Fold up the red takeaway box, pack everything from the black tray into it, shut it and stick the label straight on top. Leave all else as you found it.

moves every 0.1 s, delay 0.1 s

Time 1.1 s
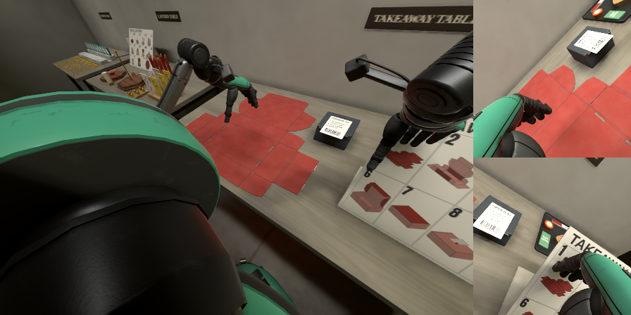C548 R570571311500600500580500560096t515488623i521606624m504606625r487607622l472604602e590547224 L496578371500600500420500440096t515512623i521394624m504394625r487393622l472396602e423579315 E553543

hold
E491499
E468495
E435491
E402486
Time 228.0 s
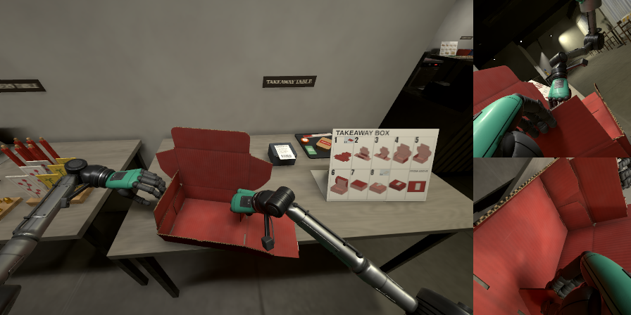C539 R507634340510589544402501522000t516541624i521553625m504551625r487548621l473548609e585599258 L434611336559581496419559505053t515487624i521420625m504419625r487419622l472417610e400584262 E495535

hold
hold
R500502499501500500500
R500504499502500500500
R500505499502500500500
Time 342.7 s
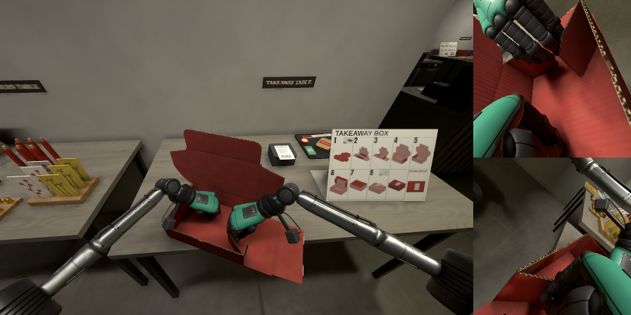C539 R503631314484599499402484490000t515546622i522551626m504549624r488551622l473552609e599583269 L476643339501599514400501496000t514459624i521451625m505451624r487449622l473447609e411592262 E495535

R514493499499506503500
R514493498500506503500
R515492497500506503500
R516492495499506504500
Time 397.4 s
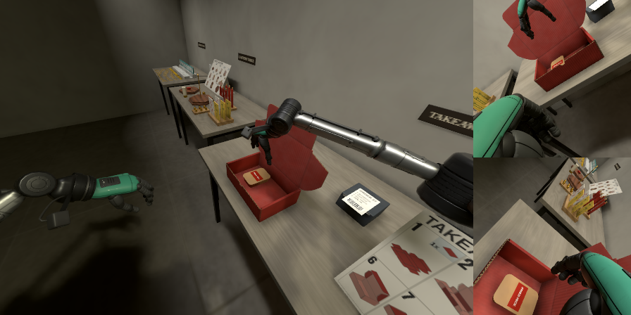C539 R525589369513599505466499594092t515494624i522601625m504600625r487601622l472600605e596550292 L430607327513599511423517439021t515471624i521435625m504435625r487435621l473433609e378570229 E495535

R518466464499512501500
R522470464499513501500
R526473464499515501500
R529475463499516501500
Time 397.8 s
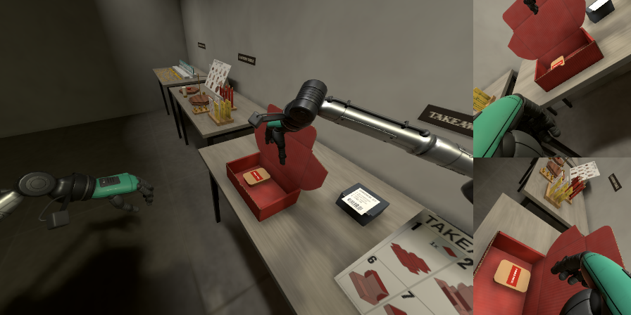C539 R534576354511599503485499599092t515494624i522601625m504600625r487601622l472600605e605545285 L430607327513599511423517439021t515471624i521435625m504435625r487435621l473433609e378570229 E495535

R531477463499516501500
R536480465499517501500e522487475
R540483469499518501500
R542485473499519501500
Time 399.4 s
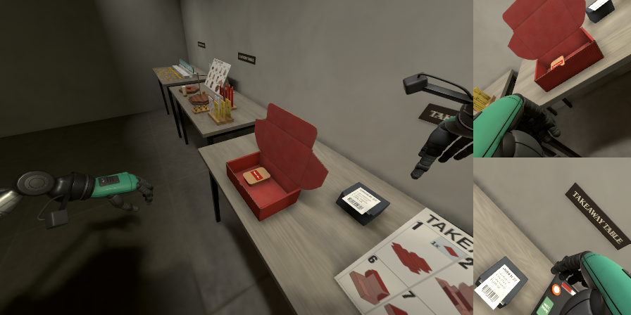C539 R612563321501600499582500557092t515494624i522601625m504600625r487601622l472600605e627531231 L430606327513599511423517439021t515471624i521435625m504435625r487435621l473433609e378569229 E495535

R547507483500518500500
R544509481500519500500e498497480
R543510479501519500500
R542511477501519500500
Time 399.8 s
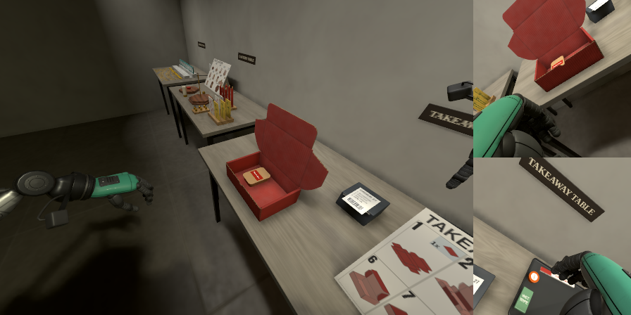C539 R631567313500600500595500532092t515494624i522601625m504600625r487601622l472600605e626529221 L430606327513599511423517439021t515471624i521435625m504435625r487435621l473433609e378570229 E495535

R541512475500519500500
R540513474499518500500e497499485
R540514472499518500500
R539516470500519499500
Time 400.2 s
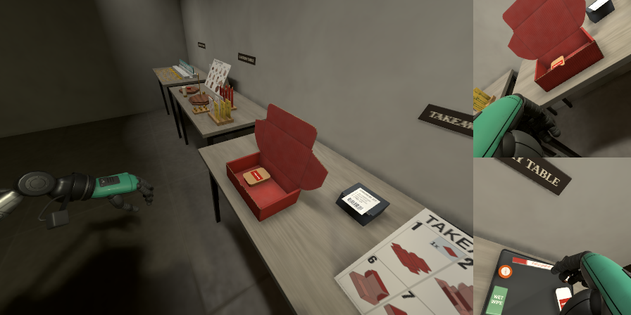C539 R649574301499600500600501505092t515494624i522601625m504600625r487601622l472600605e624529214 L430607327513599511423517439021t515471624i521435625m504435625r487435621l473433609e378570229 E495535

R538519469500519499500
R536520469499519500500
R534520469499519500500
R534521469499518500500
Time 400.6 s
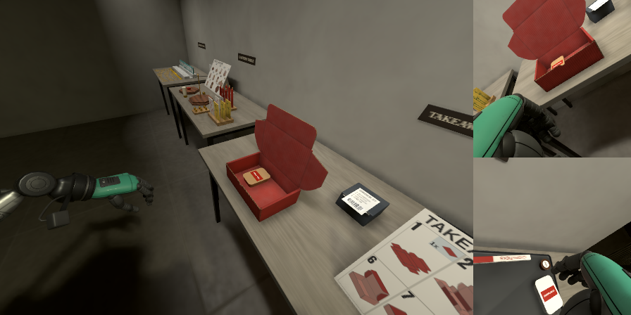C539 R663581289499600499598501479092t515494624i522601625m504600625r487601622l472600605e623527211 L430607327513599511423517439021t515471624i521435625m504435625r487435621l473433609e378570230 E495535

R534523467499518500500
R532525467499518500500e501504500
R530527468499518500500
R526528473498516500500
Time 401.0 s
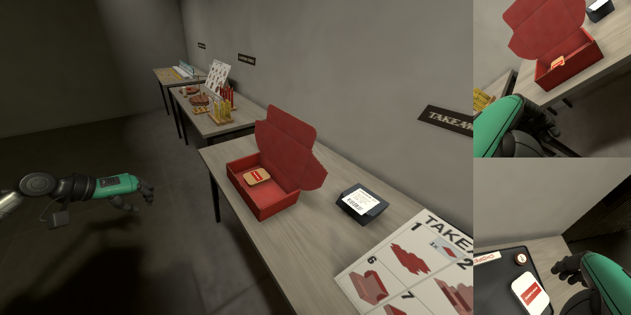C539 R679594273498600499587501450092t515494624i522601625m504600625r487601622l472600605e623529210 L430607327513599511423517439021t515471624i521435625m504435625r487435621l473433609e378570230 E495535

R520527477498513500500
R516525482499511500500
R514524484499510500500
R512526485499509500500
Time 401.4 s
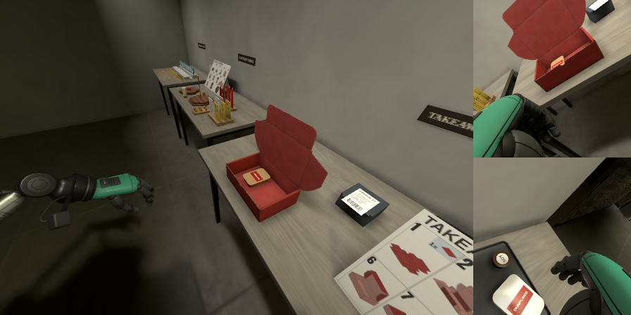C539 R686604265497600497578501437092t515494624i522601625m504600625r487601622l472600605e624530213 L430607327513599511423517438021t515471624i521435625m504435625r487435621l473433609e378570230 E495535

R511528486499508500500
R508530490499505500500
R505530494500503500500
R502524497
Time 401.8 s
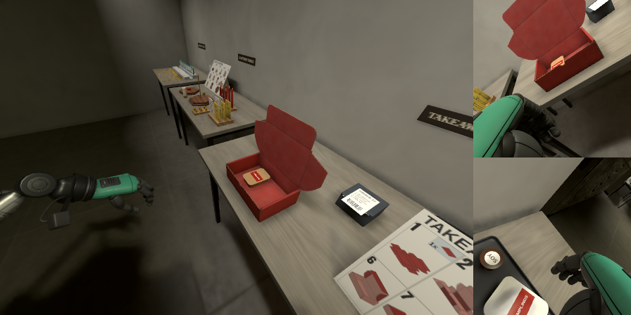C539 R690619260496600496570501429092t515494624i522601625m504600625r487601622l472600605e626533219 L430607327513599511423517439021t515471624i521435625m504435625r487435621l473433609e378570230 E495535

R501516499
R500508500
hold
hold
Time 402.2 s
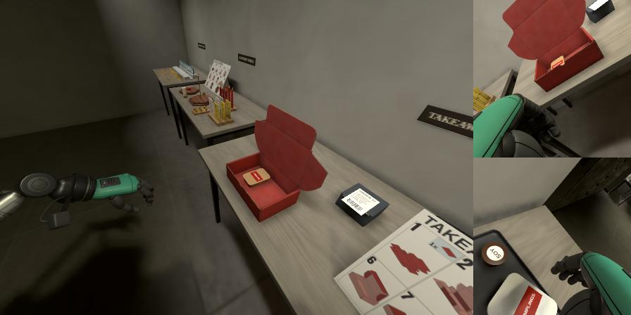C539 R690623259496600497570501429092t515494624i522601625m504600625r487601622l472600605e626534222 L430607327513599511423517439021t515471624i521435625m504435625r487435621l473433609e378570230 E495535

hold
R500504500
R501510500i499499500m500499500r500499500
R502515500
R502518500t500501500
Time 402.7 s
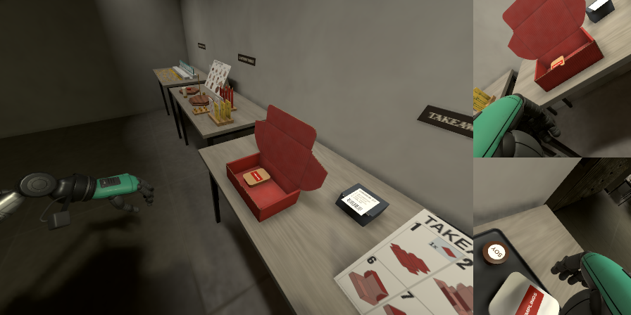C539 R691626259496600497570501429091t515494624i521600625m504600625r487600622l472600605e626535224 L430607327513599511423517439021t515471624i521435625m504435625r487435621l473433609e378570230 E495535

R501519500e501508509
R500519500i500499500l500499500
R501519500
R502519500
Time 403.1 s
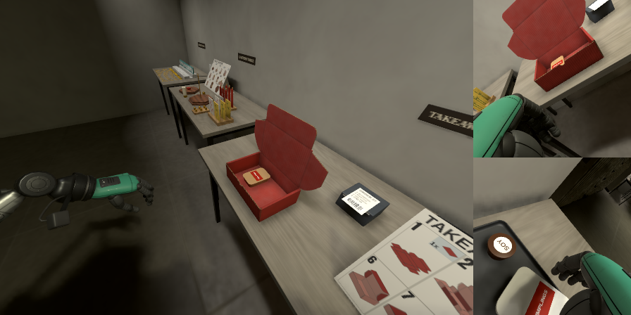C539 R691634259496600497570501429090t515495624i521599625m504599625r487600622l472599605e627537229 L430606327513599511423517439021t515471624i521435625m504435625r487435621l473433609e378570229 E495535

R501515500
R500510499
R500505499
hold
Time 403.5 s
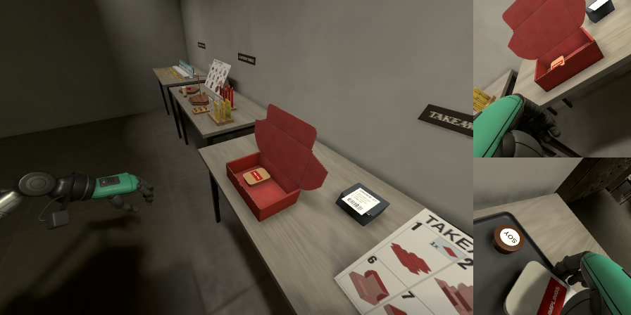C539 R692640259496600497570501429089t515495624i521599625m504599625r487600622l472599605e627539233 L430607327513599511423517439021t515471624i521435625m504435625r487435621l473433609e378570229 E495535

hold
R500499500t500504500i500497500m500497500r500498500l501485504
Rt500510500i500492500m500491500r500493500
Rt500513500i500488500m500488500r500489500
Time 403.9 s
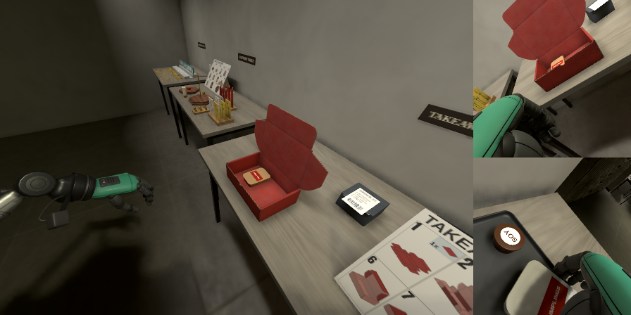C539 R692640259496600497570501429082t515499624i521595625m504596625r487597622l473587608e627539233 L430607327513599511423517439021t515471624i521435625m504435625r487435621l473433609e378570229 E495535

Rt500513500i500488500m500488500r500489500l500497501
Rt500502500i501500500m500501500l500504501
Rt500509501i500498501m500501500r500499500
Rt500519500i500494501m500499500r500499500
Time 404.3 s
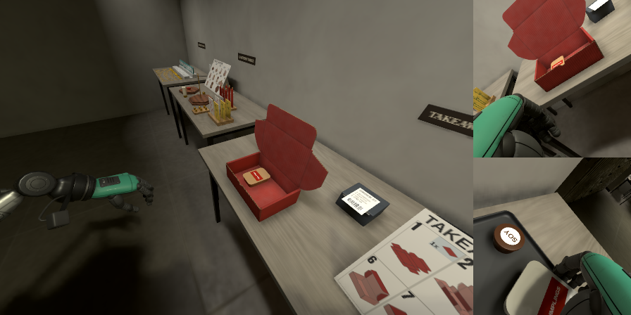C539 R692640259496600497570501429071t516504624i521589625m504590625r487589622l473588609e627539233 L430607327513599511423517439021t515471624i521435625m504435625r487435621l473433609e378570229 E495535

Rt500523499i500490500m500495500r500497500
Rt500520499i500489500
Rt500521498i500487499m500493499r501496500l500498500
hold
Ri500488500
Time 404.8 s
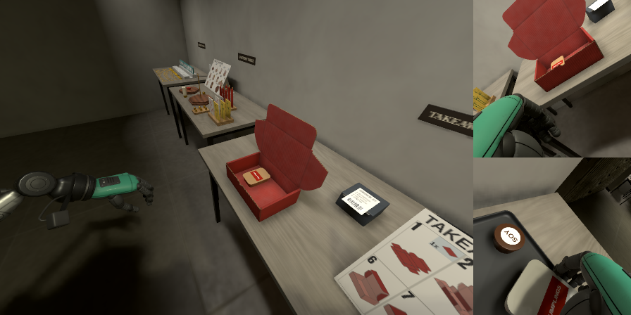C539 R692640259496600497570501429067t516507625i521589625m504590625r487590622l473586610e627539233 L430607327513599511423517439021t515471624i521435625m504435625r487435621l473433609e378570229 E495535

Rm500494500r500496500l499502499
R500498500
R500492500
R500484500
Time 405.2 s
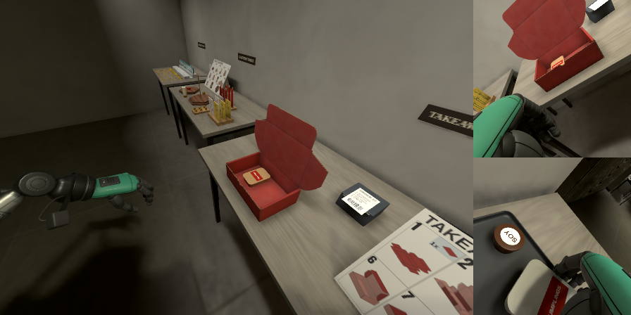C539 R692639259496600497570501429067t516507625i521589625m504590625r487590622l473584611e627538232 L430607327513599511423517439021t515471624i521435625m504435625r487435621l473433609e378570229 E495535

R500474500
R498467501
R495460505500497500500
R493457509500494500500
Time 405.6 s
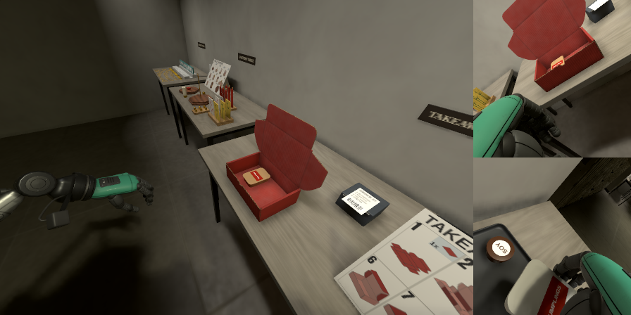C539 R691626260496600497572500430067t516507625i521589625m504590625r487590622l473584611e626534223 L430607327513599511423517439021t515471624i521435625m504435625r487435621l473433609e378570230 E495535

R495471507
Re499501495
hold
hold
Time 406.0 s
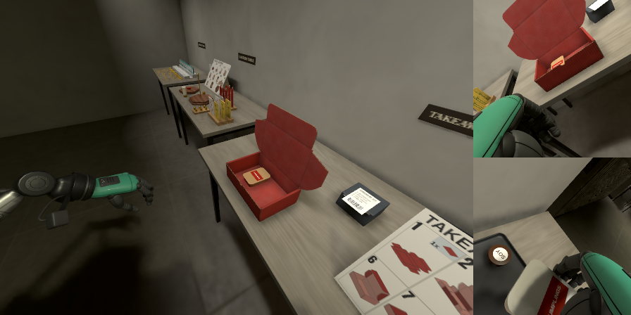C539 R690618262496600496574500433067t516507625i521589625m504590625r487590622l473584611e625533219 L430606327513599511423517439021t515471624i521435625m504435625r487435621l473433609e378570229 E495535

hold
hold
Rr501495500l499504498
R499500500
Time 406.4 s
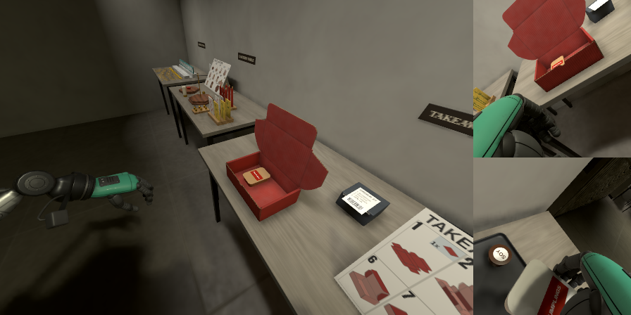C539 R690618262496600496574500433067t516507625i521589625m504590625r487590622l473584611e625533219 L430606327513599511423517439021t515471624i521435625m504435625r487435621l473433609e378569229 E495535

hold
hold
hold
R492481509500494500500
R484464519500489500500
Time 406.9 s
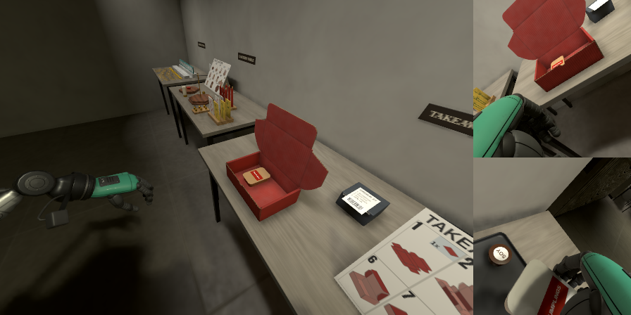C539 R689618262496600496574500433067t516507625i521589625m504590625r488590622l473584610e625533219 L430606327513599511423517439021t515471624i521435625m504435625r487435621l473433609e378570229 E495535

R480458524500487500500
R479460526500486500500
R477464527500485500500
R475468528500485500500e499499494
